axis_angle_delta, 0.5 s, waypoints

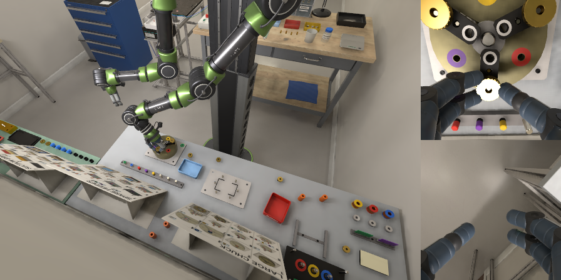R 276 -579 962, -1 0 -100, 64 77 0, 34, tips 0 -26 146, 12 25 147, -12 25 146. L 426 -153 940, 0 -1 -100, -3 100 -1, 15, tips 0 16 144, 12 -16 146, -12 -15 146. Base. Camera 762 405 1808, -48 -32 -81, -50 86 -4

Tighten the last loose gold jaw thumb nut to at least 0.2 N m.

right position: 0.0 0.0 0.0; gripper: 3.4; thumb: 0.0 -0.1 0.0; index: 0.0 0.0 0.0; middle: 0.0 -0.1 0.0
left position: 0.0 0.1 0.0; rotation: 0.03 0.00 -1.00 11.9; gripper: 0.0; thumb: 0.0 -1.9 -0.9; index: 0.0 1.9 -0.8; middle: 0.0 1.7 -0.7
base: 0.0 0.0 0.0
